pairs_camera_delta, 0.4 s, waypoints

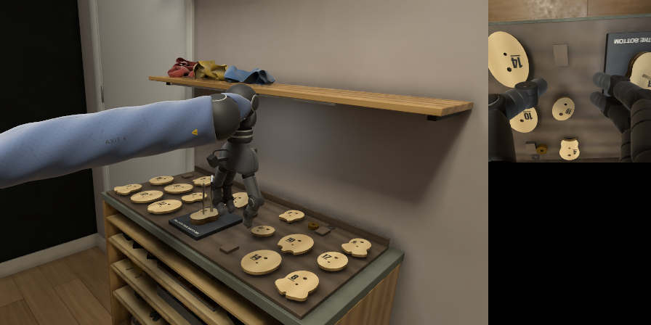R -18 119 832, -4 96 29, -62 -25 74, 60, tips 0 -42 177, 15 40 178, -15 40 178. Base. Camera 441, 4 -96 -28

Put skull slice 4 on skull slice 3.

position x=+3 y=+45 z=+4 rotation rx=+0.2 ry=+1.1 rz=-0.3 grip=+1 thumb thumb_x=+0 thumb_y=-1 thumb_z=+0 index index_x=+0 index_y=+0 index_z=+0 middle middle_x=+0 middle_y=+0 middle_z=+0 | base forward=+0 left=+0 turn_left=+0.0
